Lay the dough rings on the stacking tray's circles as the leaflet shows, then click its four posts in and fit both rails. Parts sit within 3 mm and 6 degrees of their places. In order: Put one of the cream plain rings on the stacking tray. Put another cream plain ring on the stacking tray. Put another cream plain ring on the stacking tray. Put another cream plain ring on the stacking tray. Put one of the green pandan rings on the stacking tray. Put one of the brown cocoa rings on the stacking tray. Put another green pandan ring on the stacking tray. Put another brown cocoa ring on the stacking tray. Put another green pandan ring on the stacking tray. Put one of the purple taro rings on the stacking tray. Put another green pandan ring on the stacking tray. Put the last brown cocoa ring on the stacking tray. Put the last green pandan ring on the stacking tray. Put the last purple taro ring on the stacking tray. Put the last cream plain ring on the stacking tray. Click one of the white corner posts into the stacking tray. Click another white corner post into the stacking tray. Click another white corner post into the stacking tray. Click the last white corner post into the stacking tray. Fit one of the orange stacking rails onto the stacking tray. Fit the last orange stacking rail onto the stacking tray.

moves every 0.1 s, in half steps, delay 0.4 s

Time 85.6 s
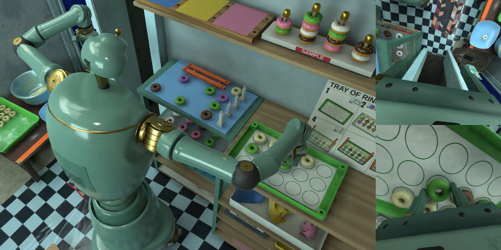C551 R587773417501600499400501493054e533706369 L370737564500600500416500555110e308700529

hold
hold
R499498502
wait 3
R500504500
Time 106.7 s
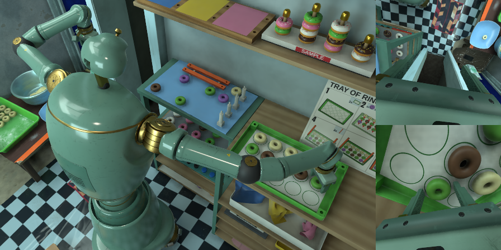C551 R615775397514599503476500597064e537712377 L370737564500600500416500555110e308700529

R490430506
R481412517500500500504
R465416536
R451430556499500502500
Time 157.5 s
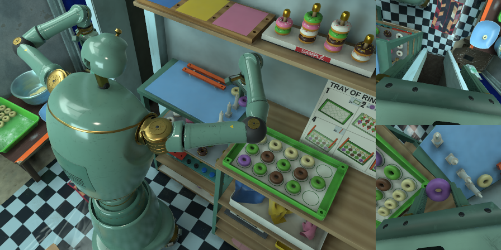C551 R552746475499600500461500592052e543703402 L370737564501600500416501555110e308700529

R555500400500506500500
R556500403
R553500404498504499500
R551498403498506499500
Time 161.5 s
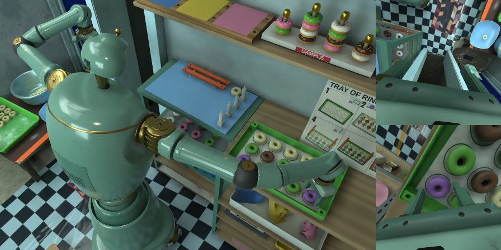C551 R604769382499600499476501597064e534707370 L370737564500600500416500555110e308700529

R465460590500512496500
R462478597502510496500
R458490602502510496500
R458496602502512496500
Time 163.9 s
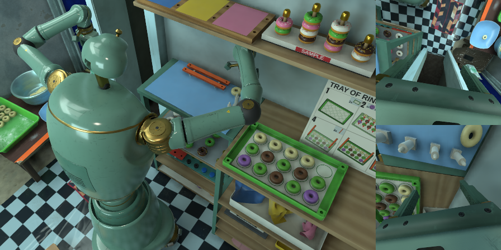C551 R555746501523597493524501597095e538698436 L370737564500600500416500555110e308701529

R488568525501502498500
R498568508
R499552502
R498528499
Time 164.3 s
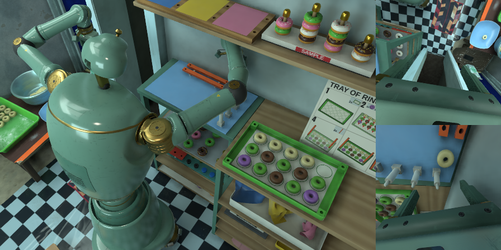C551 R547749520526596491531501595095e529700454 L370737564500600500416500555110e308701529

hold
hold
hold
hold
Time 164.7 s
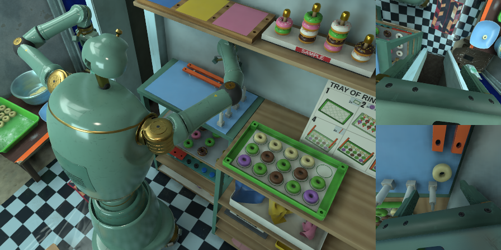C551 R546762522526596491532501595095e529706455 L370737564500600500416500555110e308701529

R500512500
R502528501
R502542501
R503548499
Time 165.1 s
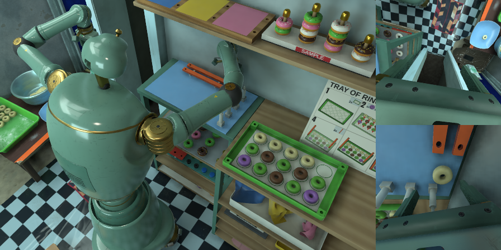C551 R546763522526596491532500595095e529706455 L370737564500600500416500555110e308701529

R501538498
R501522498
R499510497
hold
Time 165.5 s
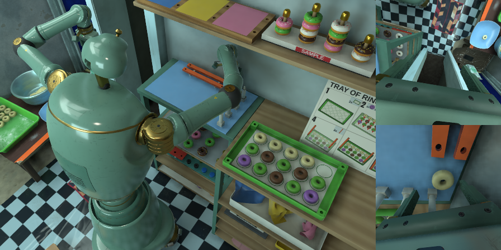C551 R547771522526596491532501595095e528711456 L370737564500600500416500555110e308701529

R500498500
R500498500500500500460
R500498500500500500460
R500498500500500500467
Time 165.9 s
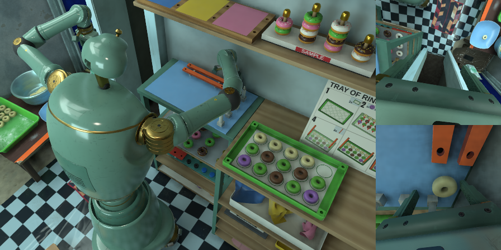C551 R547774522526596491532500595095e528713456 L370737564500600500416500555110e308701529

hold
R499496497
R498486499
R498472499500500500496
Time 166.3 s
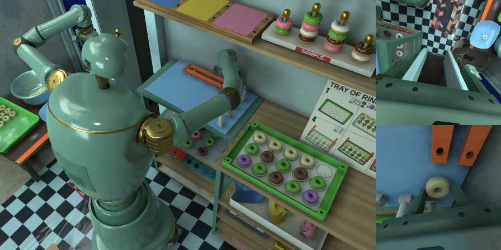C551 R547774522526596491532500595052e528713456 L370737564500600500416500555110e308701529

R498450499
R499434497
R500442500
R500462500
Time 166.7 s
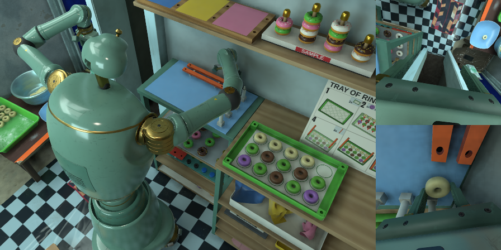C551 R547772522526596491532500595052e528711456 L370737564500600500416500555110e308701529

R500482500
R500492500
hold
hold
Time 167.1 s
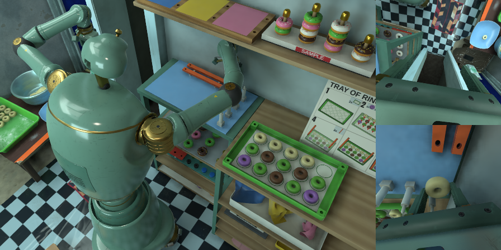C551 R547760522526596491532500595052e528705455 L370737564500600500416500555110e308701529

R498480499
R499458497
R506440487
R517438475500498500500
R536458449500494500500
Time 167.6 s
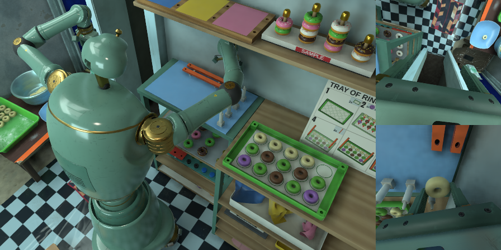C551 R547759522526596491532501595052e528704456 L370737564500600500416500555110e308701529

R552482425500492500500
R562496412500492500500
R563502411498492499500
R562502412497492501500
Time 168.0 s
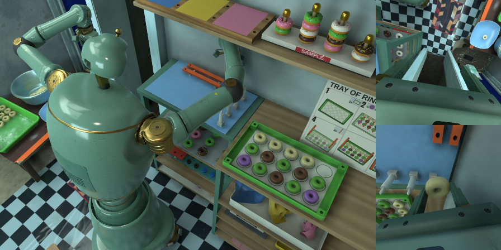C551 R549747519526596492530500595052e532698449 L370737564501600500416501555110e308701529

R563498415499492502500
R561498414500492500500
R560500413500492500500
R562498412500492500500
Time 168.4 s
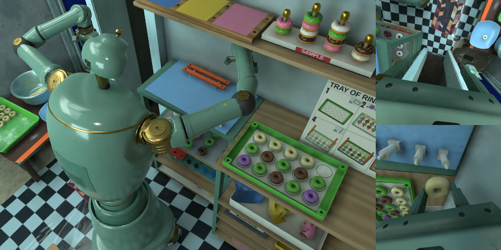C551 R563747500527596493524500597052e541700430 L370737564500600500416501555110e308701529

R562498412500492500500
R564498413498492499500
R563498415498492499500
R560498413500492500500
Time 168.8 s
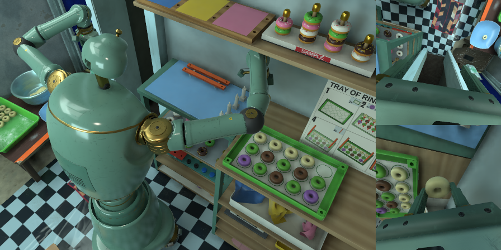C551 R576747482527596495517500598052e544703413 L370737564501600500416501555110e308701529

R560496409500492500500
R561498410501492498500
R562498412501492498500
R561498412498492499500
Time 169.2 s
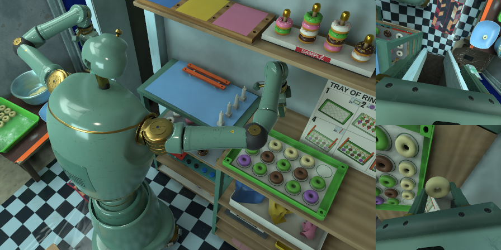C551 R590746463527596497511500599052e543705399 L370737564501600500416501555110e308701529

R561498412498492499500
R562502412500492500500
R562508412501492498500
R562518412499492497500
